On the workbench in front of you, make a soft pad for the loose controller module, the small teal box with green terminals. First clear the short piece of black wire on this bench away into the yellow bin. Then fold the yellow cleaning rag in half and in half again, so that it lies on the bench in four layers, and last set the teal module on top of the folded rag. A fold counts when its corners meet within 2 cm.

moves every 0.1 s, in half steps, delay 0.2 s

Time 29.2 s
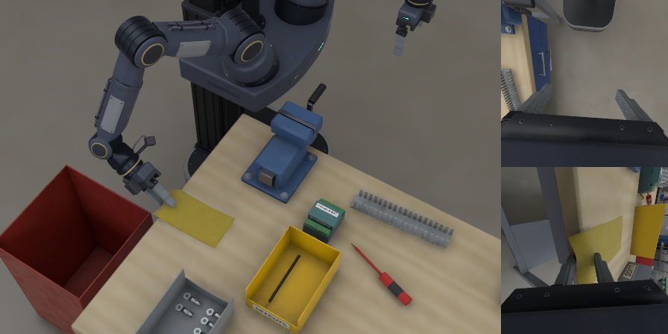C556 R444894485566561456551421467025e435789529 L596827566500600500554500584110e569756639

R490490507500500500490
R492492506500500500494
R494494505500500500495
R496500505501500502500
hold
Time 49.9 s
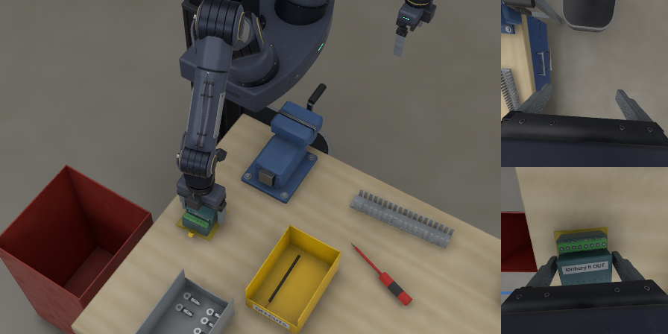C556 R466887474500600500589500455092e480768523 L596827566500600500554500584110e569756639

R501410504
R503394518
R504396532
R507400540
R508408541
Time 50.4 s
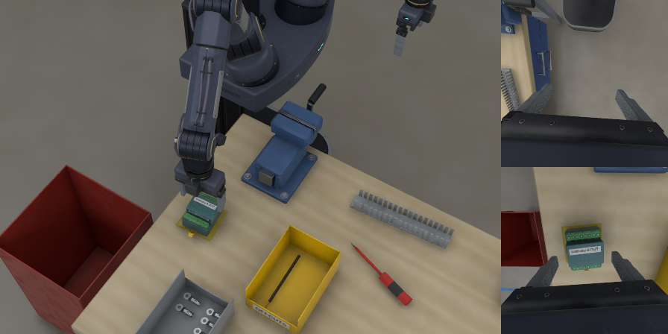C556 R467869475500600500589500455092e479760535 L596827566500600500554500584110e569756639

R507430532
R504454522
R501478512
hold
R500498503
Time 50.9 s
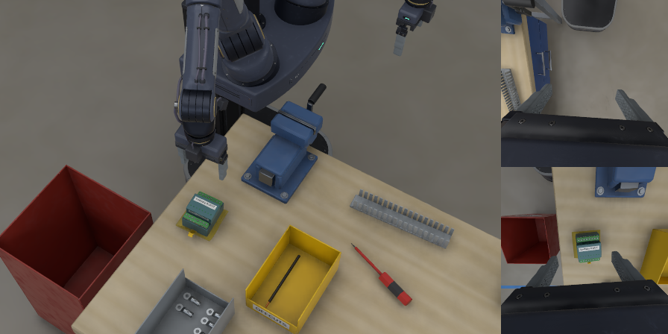C556 R468849484500600500589500455092e473754553 L596827566500600500554500584110e569756638

hold
hold
hold
hold
hold
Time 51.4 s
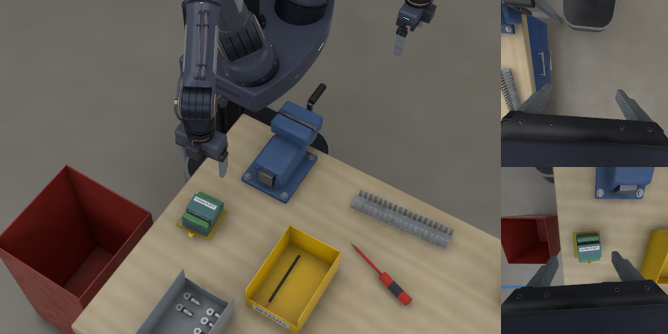C556 R468848484500600500589500455092e473753554 L596827566500600500554500584110e569756638

hold
hold
hold
hold
hold
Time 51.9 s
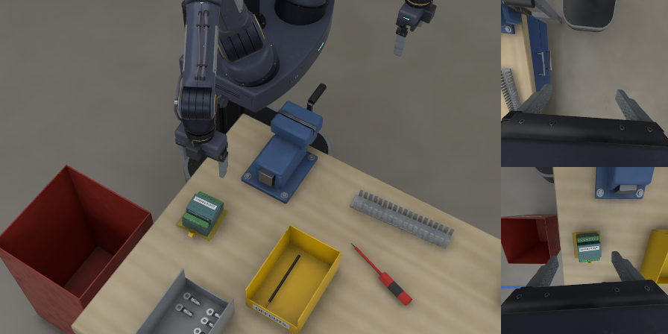C556 R468848484500600500589500455092e473753554 L596827566500600500554500584110e569756638

done
